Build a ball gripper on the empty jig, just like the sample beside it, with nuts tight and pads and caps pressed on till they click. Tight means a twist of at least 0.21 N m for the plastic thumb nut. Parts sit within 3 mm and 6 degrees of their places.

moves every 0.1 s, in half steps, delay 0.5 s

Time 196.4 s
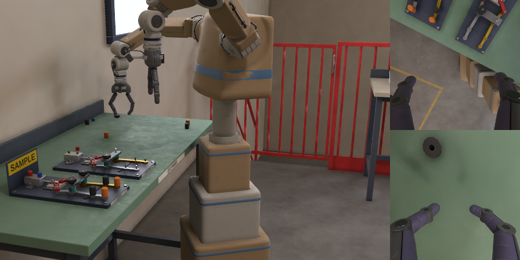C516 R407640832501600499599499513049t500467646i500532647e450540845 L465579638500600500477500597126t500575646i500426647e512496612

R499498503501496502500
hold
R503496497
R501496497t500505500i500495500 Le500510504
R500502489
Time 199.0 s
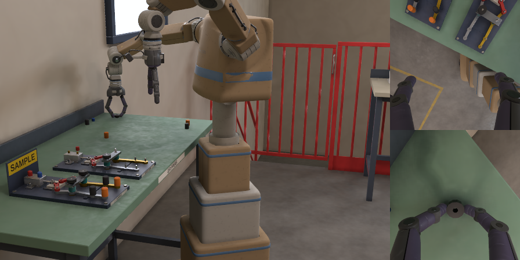C516 R398648848500600500589500545025t500480646i500521647e447550839 L465579638500600500477500597126t500575646i500426647e512497612

R558454484
R545478488
R524494490
R511496495
hold
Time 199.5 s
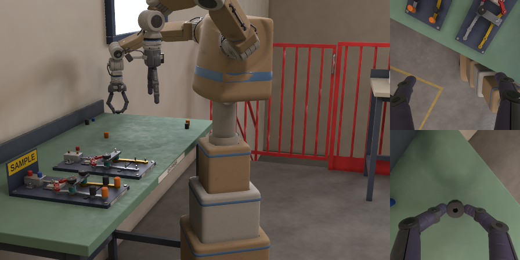C516 R403639846499600500590501544025t500480646i500521647e454541849 L465579638500600500477500597126t500575646i500426647e512497612

R504496498
B500500501
B501502509
B504505523
B508509540
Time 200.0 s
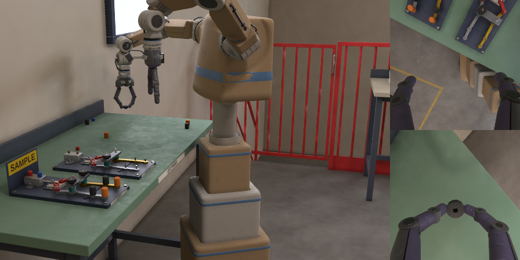C516 R410635844499600500590501545025t500480646i500521647e458540854 L465579638500600500477500597126t500575646i500426647e512497612

R502496495502500499500 B510512555
B512515565
R504496498 B513517572
B513517571
B512516568
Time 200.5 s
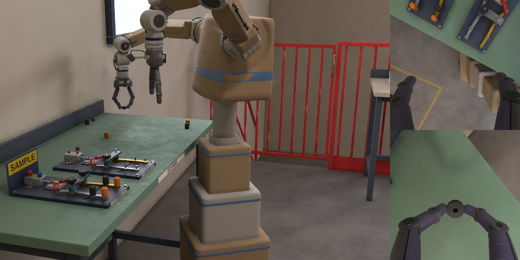C516 R407635840500600499588501547025t500480646i500521647e454540851 L467579636500600500475500597126t500575646i500426647e515497610

B511514560
B508511547
B505507530
B502503514
hold
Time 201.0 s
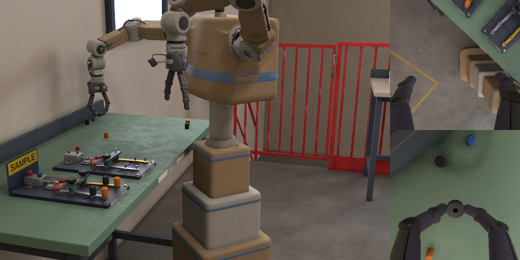C516 R381635796500600500574500567025t500480646i500521647e421540815 L490579613500600500452500587126t500575646i500426647e545497600

hold
hold
hold
hold
hold
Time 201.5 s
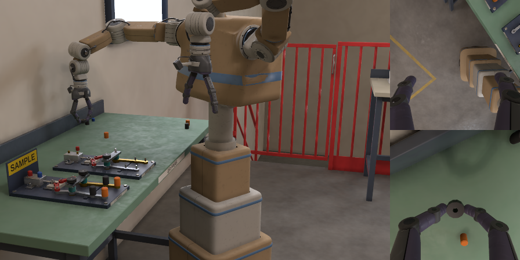C516 R373635774500600501565500576025t500480646i500521647e413540801 L503579604500600500442500581126t500575646i500426647e556497599

hold
hold
hold
R504494498500498500500
R512478486500492500500
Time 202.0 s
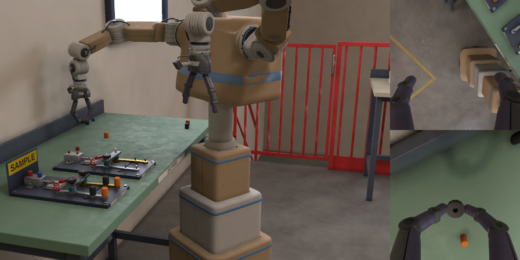C516 R372635774500600500565500576025t500480646i500521647e412540801 L502579604500600500442500581126t500575646i500426647e556497599

R519462468500480500500
R535464440500462500500
R550478412500446500500
R561488392500434500500
R565494382500426500500
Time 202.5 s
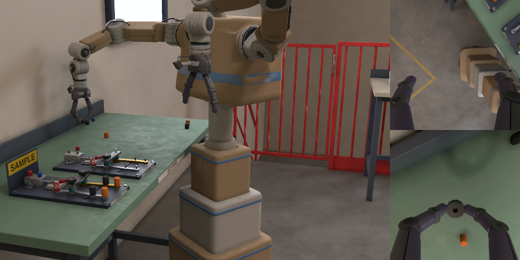C516 R373635774500600500565500576025t500480646i500521647e413540801 L502579605500600500442500581126t500575646i500426647e556497599

R567496381499424498500
R568498378499422498500e479488409
R569496380499422498500
R567496381500424500500
R569498380500424500500
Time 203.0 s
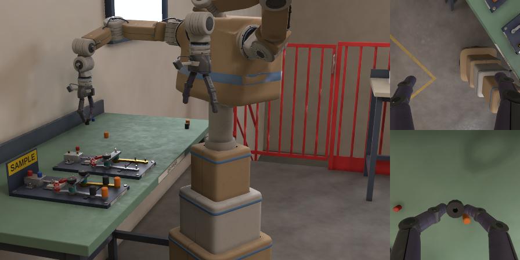C516 R385629751499600500521500598025t500480646i500521647e410536793 L502579605500600500442500581126t500575646i500426647e556497599

R569498380499424498500
R565496382499426498500
R567496381497424499500
R567496381498424501500
R565498386498426501500
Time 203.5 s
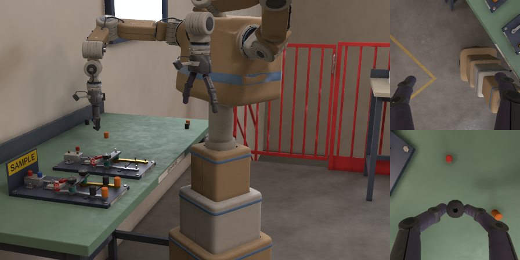C516 R400629723499600501460499592025t500480646i500521647e406534773 L502579604500600500442500581126t500575646i500426647e556497599

R563498387498428501500
R556498401498436501500
R540496429498452501500
R525496457498468501500
R510496483
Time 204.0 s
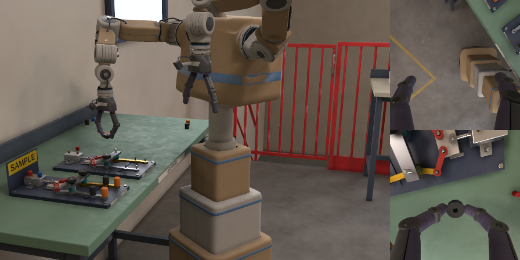C516 R416629692500600501412500547025t500480646i500521647e412534743 L502579604500600500442500581126t500575646i500426647e556497599

R505498496
hold
hold
hold
hold
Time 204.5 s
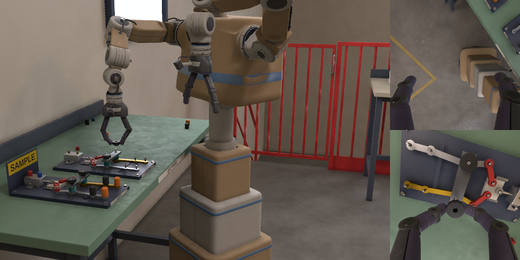C516 R427629672500600500400500504025t500480646i500521647e426534722 L503579604500600500442500581126t500575646i500426647e556497599

R498498505
R497498508
hold
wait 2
R501500502
R499504503
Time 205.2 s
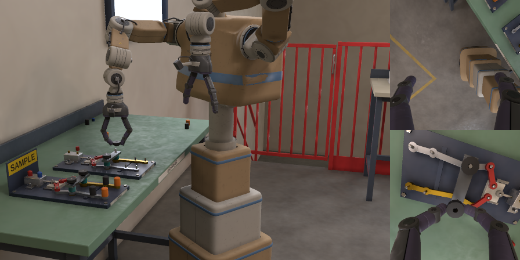C516 R427629672499600500400499505025t500480646i500521647e426534721 L503579604500600500442500581126t500575646i500426647e556497599

R497508503
R497508503
R497508503
R500510504
R502510504
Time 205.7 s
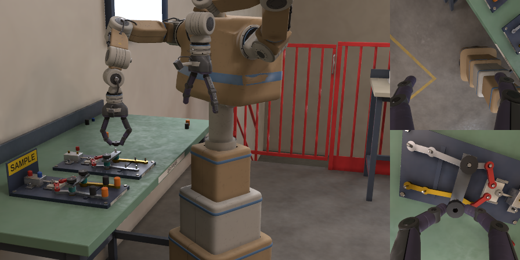C516 R427630672499600500400499505025t500480646i500521647e426534721 L503579604500600500442500581126t500575646i500426647e556497599

R502510504
R502508504
R502508504
hold
hold
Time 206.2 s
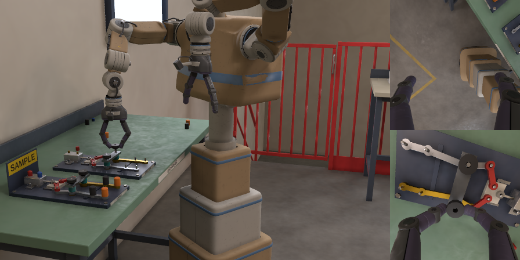C516 R426633672499600500400499505025t500480646i500521647e427536721 L503579604500600500442500581126t500575646i500426647e556497599

hold
R502498504500522500500
R502498504500548500500
R501498502499578498500
R502498504499598498500
R502498504500612500500
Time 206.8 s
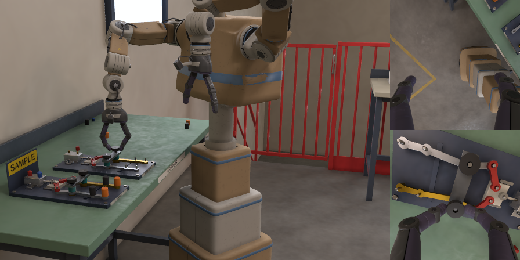C516 R426635672499600500400499505025t500480646i500521647e427538720 L503579604500600500442500581126t500575646i500426647e556497599

R502498504500610500500
R502498504500612500500e502508495
R502498504500612500500e505498496
R502498504500612500500e504496494
R502498504500612500500
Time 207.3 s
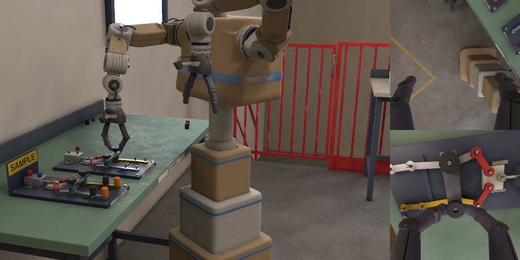C516 R426635672500600500420500560025t500480646i500521647e426542721 L502579604500600500442500581126t500575646i500426647e556497599

R503498503500614500500e505502496
R503498503500610500500e506500498
R503498503500612500500e505500496
R503498503500612500500e505502496
R503498503500614500500e505500496
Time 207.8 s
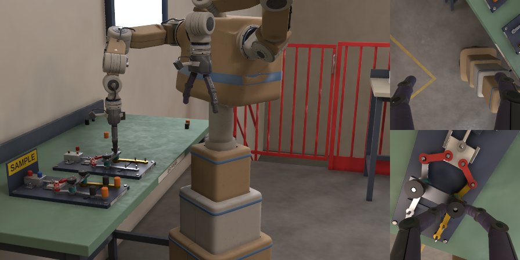C516 R426635672500600500494500600025t500480646i500521647e426543721 L503579604500600500442500581126t500575646i500426647e556497599

R503496503498612501500e500502500
R503498503498610501500e501500497
R503498503500612500500
R503496503500612500500e506502498
R502498504499614498500e502500499
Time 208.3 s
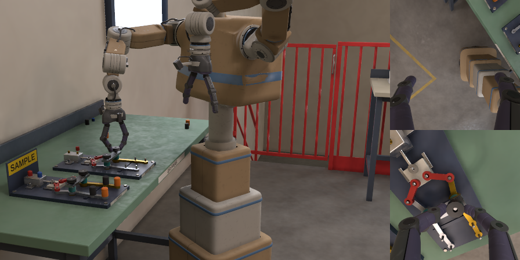C516 R426635672500600500586500550025t500479646i500521647e426543721 L502579604500600500442500581126t500575646i500426647e556497599

R501498502497612499500e500498496
R502498504500612500500
R502496504500612500500e504504498
R502498504500612500500e505496496
R502496504498612501500
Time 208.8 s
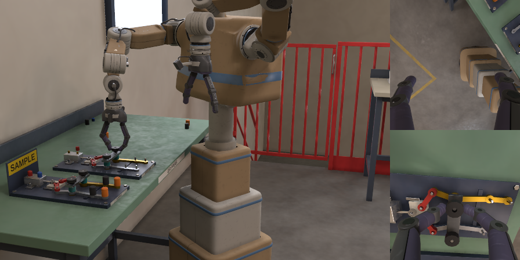C516 R426635672499600500594501466025t500478646i500520646e426543721 L502579604500600500442500581126t500575646i500426647e556497599

R502496504498612501500e500502496
R502498504499612498500e503498497
R501496502500610500500
R502498504500612500500
R502498504498604501500
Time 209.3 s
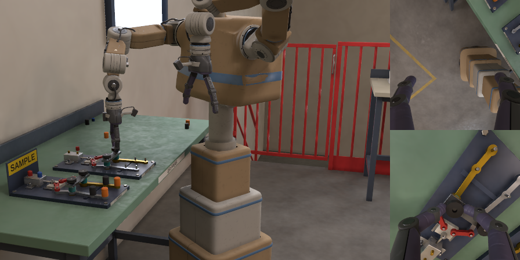C516 R426635672500600500514500401025t500479646i500520647e426543721 L503579604500600500442500581126t500575646i500426647e556497599

R502498504498570501500
R502496504500530500500
hold
hold
R502498504500494500500t500505499i500494498
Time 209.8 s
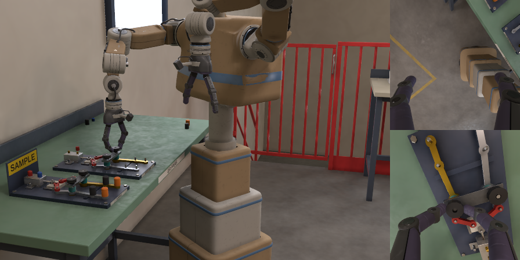C516 R426635672500600500433500426025t500479646i500520647e426545721 L503579604500600500442500581126t500575646i500426647e556497599

R502498504500486500500t500502500i500498500e504492494
R502496504500464500500t500499500i500501500
R502496504500436500500t500496500i500503500
R502498504500412500500t500495500i500504500
R502498504500398500500
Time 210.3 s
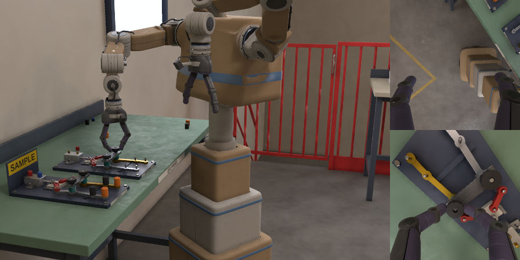C516 R426635672500600500413500451025t500479646i500521647e426547722 L503579604500600500442500581126t500575646i500426647e556497599

R500496504500390500500i500502500e506478493
R500496504500388500500
R502496504499388498500
R502498504499390498500e508478492
R500498504500388500500
